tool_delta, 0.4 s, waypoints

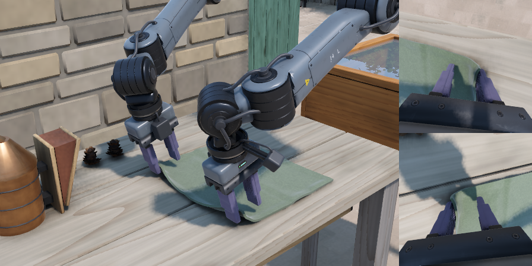R -92 491 950, 20 97 17, 74 -26 62, 44. L 63 492 764, 20 97 17, -74 26 -62, 44. Base. Camera 520, -1 41 91, 100 3 0

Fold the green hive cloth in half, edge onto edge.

R500483463519499500500 L499517463481500500500 B500500500
